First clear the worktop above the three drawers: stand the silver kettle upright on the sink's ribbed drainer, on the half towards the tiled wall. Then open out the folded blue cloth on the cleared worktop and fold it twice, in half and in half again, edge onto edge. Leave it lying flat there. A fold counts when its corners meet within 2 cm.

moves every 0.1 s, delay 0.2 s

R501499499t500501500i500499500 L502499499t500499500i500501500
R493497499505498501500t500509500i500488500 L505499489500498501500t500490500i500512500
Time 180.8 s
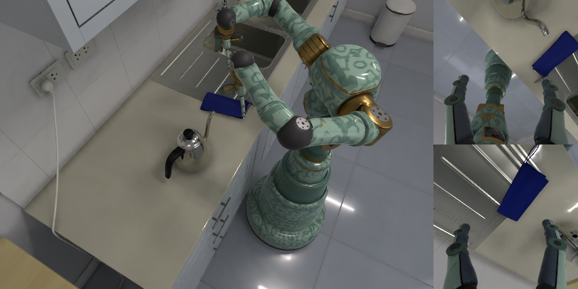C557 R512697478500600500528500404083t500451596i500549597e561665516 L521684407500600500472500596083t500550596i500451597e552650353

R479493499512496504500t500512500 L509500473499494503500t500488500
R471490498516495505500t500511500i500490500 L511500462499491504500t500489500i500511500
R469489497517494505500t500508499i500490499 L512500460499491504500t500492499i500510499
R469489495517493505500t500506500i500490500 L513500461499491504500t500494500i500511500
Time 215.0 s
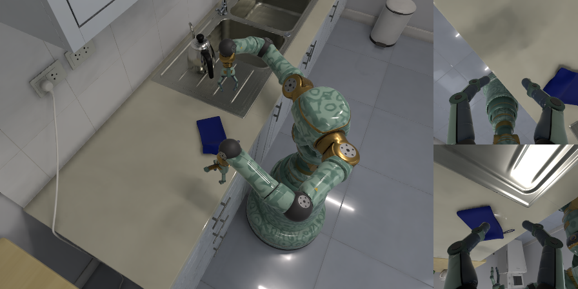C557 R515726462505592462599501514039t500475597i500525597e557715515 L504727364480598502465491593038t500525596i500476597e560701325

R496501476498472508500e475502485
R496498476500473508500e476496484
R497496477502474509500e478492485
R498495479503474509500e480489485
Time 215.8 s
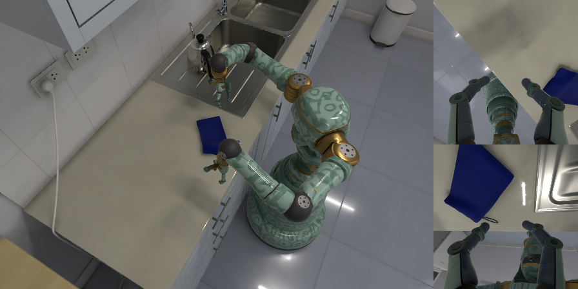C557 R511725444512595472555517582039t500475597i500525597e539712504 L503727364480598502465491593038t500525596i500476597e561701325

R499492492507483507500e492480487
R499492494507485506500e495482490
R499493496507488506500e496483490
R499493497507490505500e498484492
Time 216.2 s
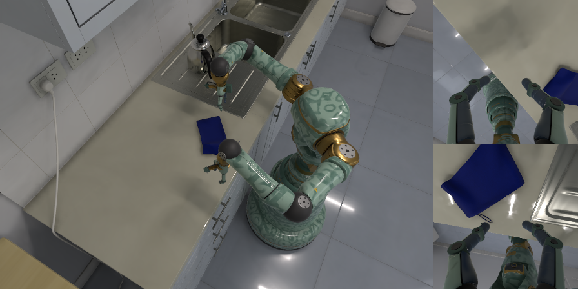C557 R509722439507599487525511596039t500475597i500525597e535701497 L504727364480598502465491593038t500525596i500476597e561701325

R499494498506491504500e499485493
R500495499505493503500e499487493
R500495500504494503500e500490495
R500496500503496502500e499493495
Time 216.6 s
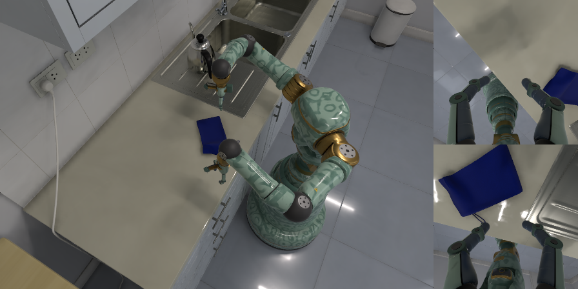C557 R508720439502600497512503599039t500475597i500525597e534695495 L504727364480598502465491593038t500525596i500476597e561701325

R500497500502497501500e499495496
R501498500
hold
hold
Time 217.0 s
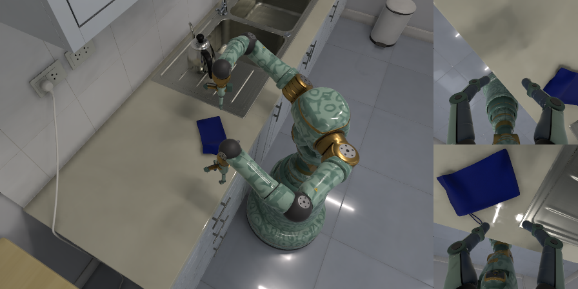C557 R508719439501600500507500600039t500475597i500525597e535692494 L504727364480598502465491593038t500525596i500476597e561701325

R481507501500505503500 L494504521498503502500t500497500i500503500
R460515503500510504500 L487508543496505503500t500489498i500516496
R453519505501512504500 L484510551496506503500t500497500i500502500
R454518504501512505500 L485510551496506503500t500486496i500520493
R454517503500511505500 L486509550496506504500t500504501i500494501
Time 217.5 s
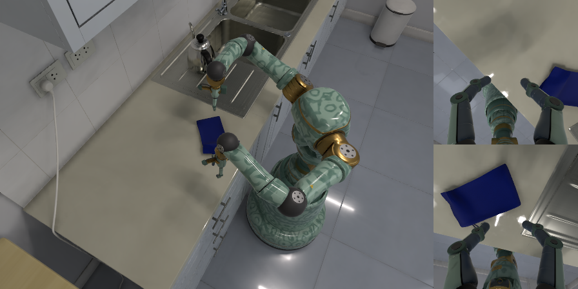C557 R499722439498600500514500599039t500475597i500525597e533694492 L501729373478597500469493595030t500521596i500480596e555701331

R454517503500511505500 L486509550496506504500
R454518503501511505500 L486510549496506503500
R458517503501510505500 L487509546496506503500i500494501
R475509502500507504500 L493505528497504502500
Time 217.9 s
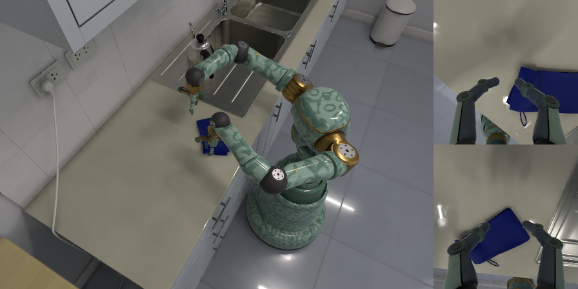C557 R475731442490600502533501594039t500475597i500525597e525698482 L492734398472596496479498598027t500520596i500482596e543701354

R493502500 L499501508
hold
hold
hold
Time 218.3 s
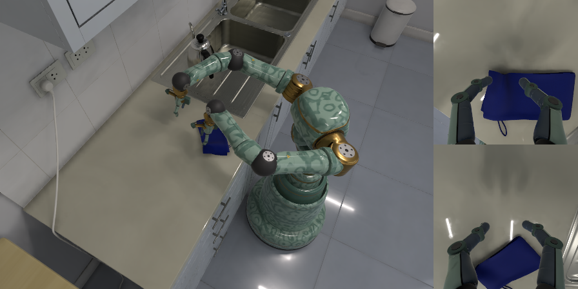C557 R465735442486599503541503591039t500475597i500525597e523699478 L489736408470595494484501599032t500522596i500479596e542702361

L501499500
R500502494501498502500e498499494 L501502500
R498508484502495506500e497499491 L502506499
R497513477503493510500 L502509499
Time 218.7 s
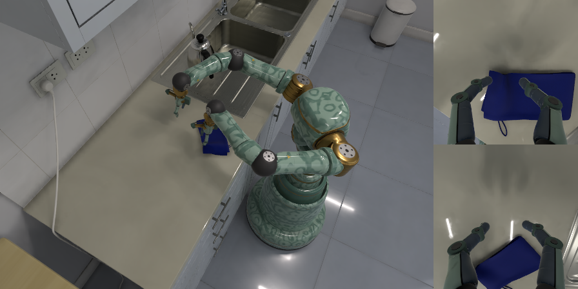C557 R465736442486599503540503591039t500475597i500525597e523699478 L489736408470595494484501599032t500522596i500479596e542702361

R496514475503492511500 L501510499
R495514475503493510500 L501511499
R495514475503493510500 L502511499
R497511480502494508500 L502508499
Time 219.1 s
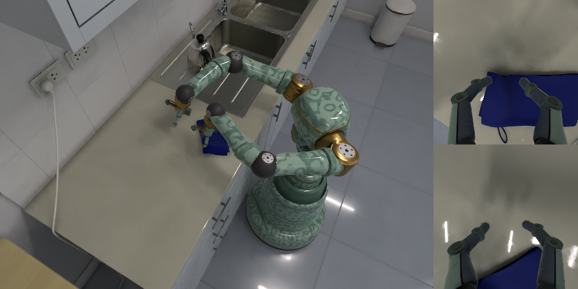C557 R463741433472596505530504595039t500475597i500525597e522700475 L489741408470595494484501599032t500522596i500479596e541704361

R500505490501497504500
hold
hold
hold
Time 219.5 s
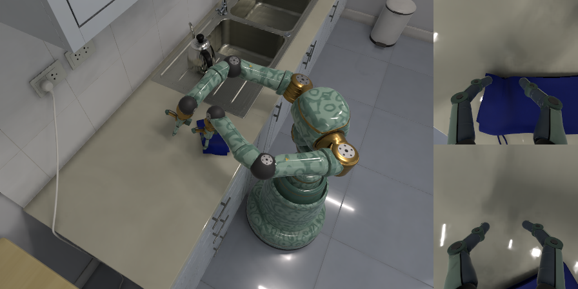C557 R461745426463593506523503597039t500475597i500525597e520701470 L489744408470595494484501599032t500522596i500479596e541705360

hold
hold
L502499498
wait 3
L501499495508503499500t500496499i500505499
L501499490515505497500t500490498i500514497
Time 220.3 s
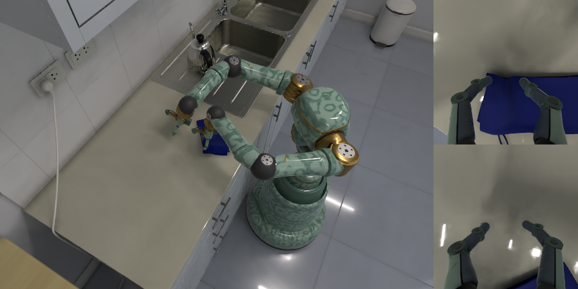C557 R461745426463593506524503597039t500475597i500525597e520701470 L489744408470595494484501599032t500522596i500479596e541705360

L502499487517505495500t500495499i500507499
L502498488518506495500t500503501i500496501
L502498488518506496500i500492502
L502499488517506496500
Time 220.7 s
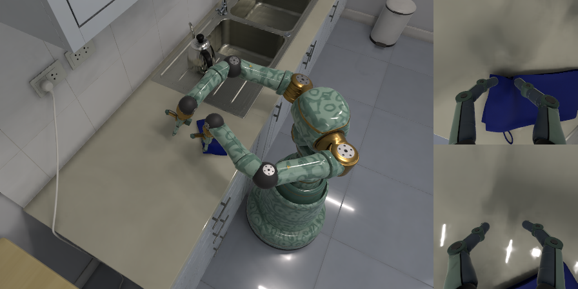C557 R461745426463593506524503597039t500475597i500525597e520701470 L489744405475596512489484598016t500515595i500488595e543709352

L501499488517506495500
L501499488518505495500
L502500489518505495500
L502502491517506496500
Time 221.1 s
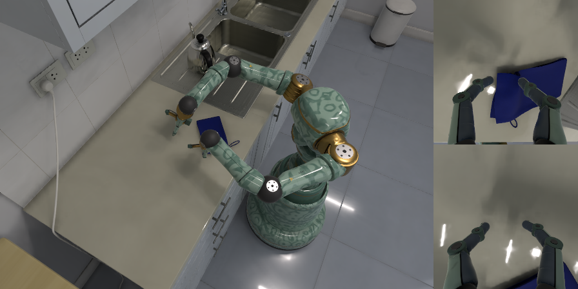C557 R461745426463593506524503597039t500475597i500525597e520701470 L490743400484590539496459591030t500520596i500480597e545715344

L501507495517506496500
L501511500516505495500
L501511507512504496500
L502509512508503498500
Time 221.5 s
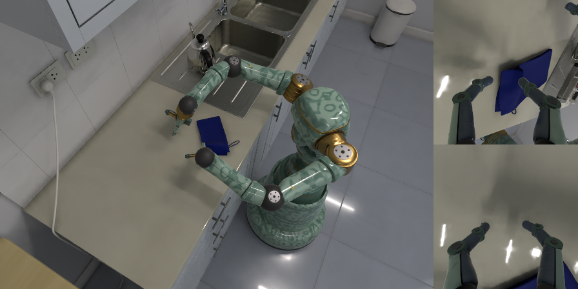C557 R461745426463593506524503597039t500475597i500525597e520701470 L490744397494577563499437577030t500521596i500480597e548723341

L502505513
L501501512
L501500508
hold
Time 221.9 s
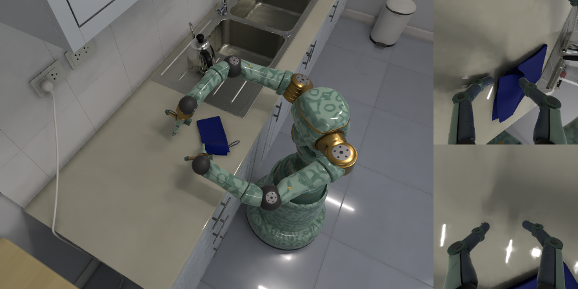C557 R461745426463593506524503597039t500475597i500525597e520701470 L490748402500569573500427569030t500521596i500480597e547728344

hold
L502501501t500495500i500504500
L502501502i500505500
L502501501t500495500
Lt500495500i500504500
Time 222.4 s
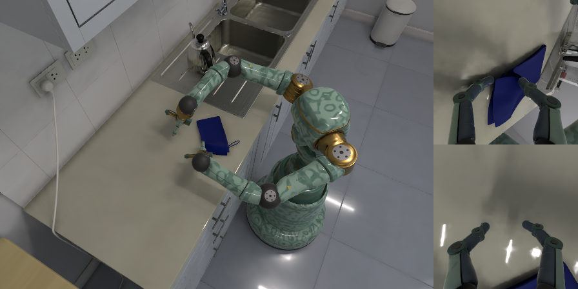C557 R461745426463593506524503597039t500475597i500525597e520701470 L490749403500569572500428569027t500520596i500482597e547728345

L501499499t500495500i500504500
Lt500495500i500504500
L502498499t500495500i500505500
Lt500495500i500505500
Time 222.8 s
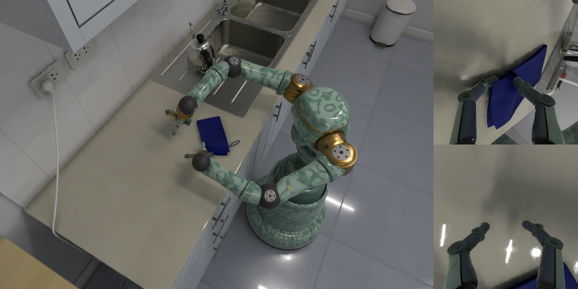C557 R461745426463593506524503597039t500475597i500525597e520701470 L490749404500569572500428569015t500513596i500487597e547728345

L503492501t500495500i500505500
L505485502t500495500i500505500
L506481502t500495500i500505500
L505481503t500495500i500505500
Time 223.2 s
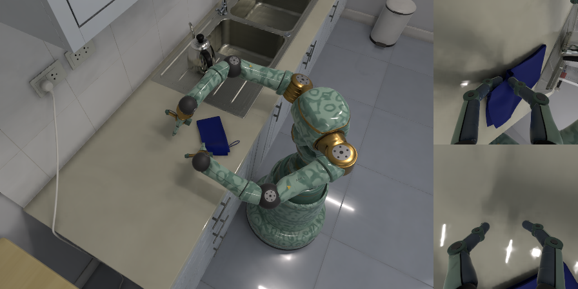C557 R461745426463593506524503597039t500475597i500525597e520701470 L490748404500569573500427569004t500507596i500492597e547727345

L505481503t500494500i500506500
L505483503t500493499i500507499
L504490501i500509498
L502496500t500487493i500517491
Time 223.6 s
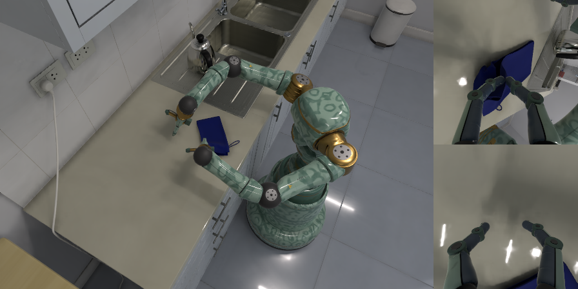C557 R461745426463593506524503597039t500475597i500525597e520701470 L492740405500569572500428569000t500504598i500494598e546724344

Lt500473479i500536469
L502499500t500465462i500540444
Lt500464457i500538437
Li500538438
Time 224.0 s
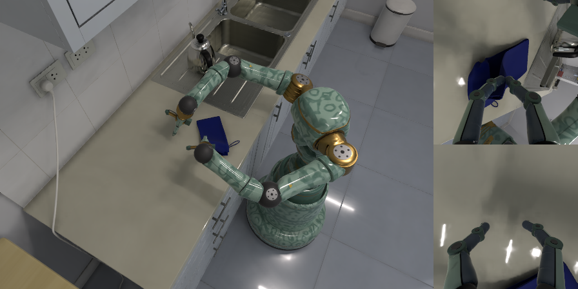C557 R461745426463593506524503597039t500475597i500525597e520701470 L492737405500569573500427569000t500504599i500495598e546723344

Li500537442
Li500536445
Lt500461459i500536447
hold
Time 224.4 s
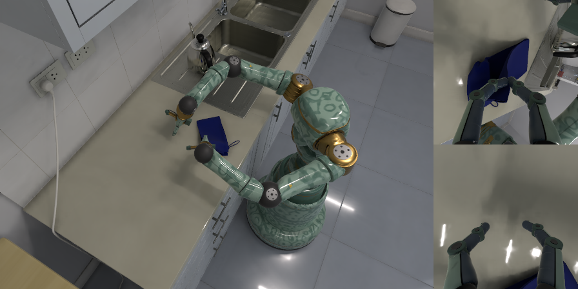C557 R461745426463593506524503597039t500475597i500525597e520701470 L492737405500569572499428569000t500507598i500499595e546723344

Li500536448
hold
hold
hold
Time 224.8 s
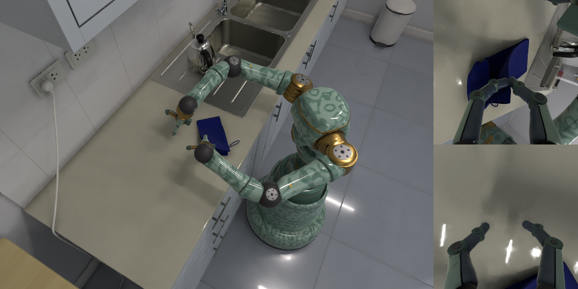C557 R461745426463593506524503597039t500475597i500525597e520701470 L492737406500569573500427569000t500507597i500500594e546723344

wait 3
R510495494500497495500t500505499i500493499 L511495499499499507500
R518492488500495489500t500519494i500473491 L520490498498499515500
R522490485499494486500t500509498i500487497 L525489498497499517500
R521490485499493486500t500497501i500505501 L525490499497498517500
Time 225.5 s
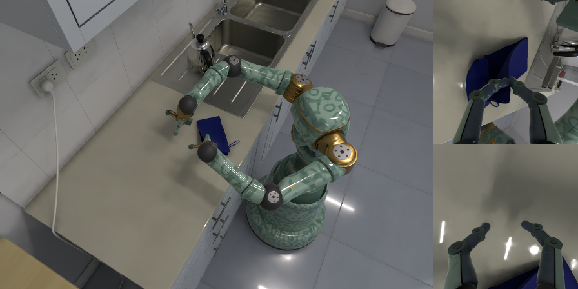C557 R465744424471596504520502598024t500481595i500517595e520700469 L496735405492570571507429570000t500507597i500500594e549723338

R521491485499493486500 L524492500496499517500
R521491485499494486500i500511503 L524493501495500516500
R521492486500494487500 L525495502494500516500
R521492486499494487500 L525497502493499516500
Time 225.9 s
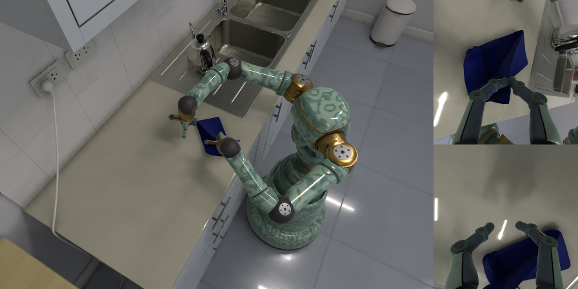C557 R473741418489599501512500599028t500480596i500519596e519700466 L505732405475569567521436574000t500507597i500499594e554722331

R521491486499494486500 L524498502492499515500i500535447
R519492487499494487500 L522498503493500514500
R512495492500496492500 L514498501496500509500i500534448e504494496
L505499500
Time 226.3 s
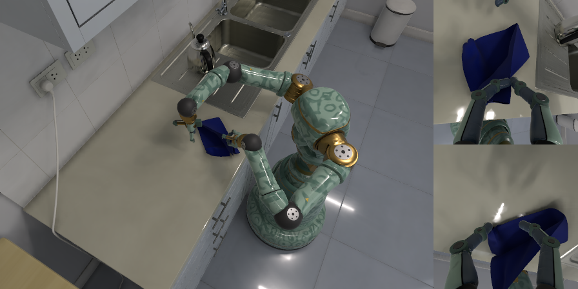C557 R482737411510600500502500600031t500479596i500521597e519699461 L515731406458568560534451580000t500509597i500501594e558720325

Li500534449
hold
hold
hold
